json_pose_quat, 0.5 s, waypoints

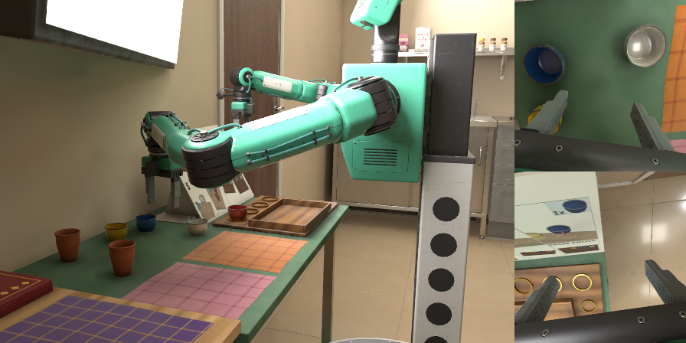R 563 -319 233, 0 0 -100, 0 -100 0, 110. L 613 229 103, -1 -1 -100, -95 32 0, 81. Base. Camera -3 1444 423, 27 -95 -17, -96 -28 1
{"right": {"position": [0.563, -0.319, 0.233], "rotation": [0.001, 1.000, 0.000, -0.001], "gripper": 0.110}, "left": {"position": [0.613, 0.229, 0.103], "rotation": [0.006, 0.582, -0.813, 0.003], "gripper": 0.081}, "base": [0.000, 0.000, 0.000]}

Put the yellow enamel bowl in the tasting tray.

{"left": {"position": [0.714, 0.275, 0.096], "rotation": [0.003, 0.668, -0.744, 0.005], "gripper": 0.084}}
